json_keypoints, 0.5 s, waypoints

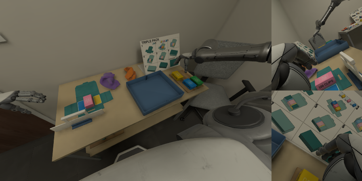R 574 -592 132, 0 0 -100, 100 1 0, 104, tips 9 -10 133, 25 112 135, 6 113 136, -11 113 132. L 546 399 152, -12 -50 -86, -10 86 -49, 104, tips 9 10 133, 25 -112 135, 6 -112 136, -11 -113 131. Base. Camera 125 -28 590, 59 -23 -78, -36 -93 0
{"right": {"points": [574.0, -592.1, 251.6, 512.3, -592.0, 131.5, 636.0, -591.3, 131.6], "thumb": [8.8, -9.9, 133.0], "index": [25.3, 112.4, 134.9], "middle": [6.2, 112.8, 135.7], "ring": [-11.3, 113.2, 131.5]}, "left": {"points": [561.1, 459.7, 255.1, 540.3, 452.8, 121.8, 552.5, 345.9, 182.9], "thumb": [8.7, 10.2, 132.9], "index": [24.8, -112.4, 134.9], "middle": [6.4, -112.3, 135.8], "ring": [-11.3, -113.2, 131.3]}, "base": [0.0, 0.0, 0.000]}

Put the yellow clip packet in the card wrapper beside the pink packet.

{"right": {"points": [574.3, -609.4, 251.5, 512.3, -609.7, 131.6, 636.0, -609.2, 131.5], "thumb": [8.6, -10.5, 132.7], "index": [25.3, 112.2, 135.1], "middle": [6.2, 112.9, 135.7], "ring": [-10.8, 112.8, 131.5]}, "left": {"points": [561.3, 459.9, 254.8, 540.5, 452.9, 121.6, 552.6, 346.1, 182.8], "thumb": [9.3, 9.7, 133.5], "index": [24.9, -112.5, 134.8], "middle": [6.4, -112.0, 135.1], "ring": [-11.4, -113.2, 131.3]}}
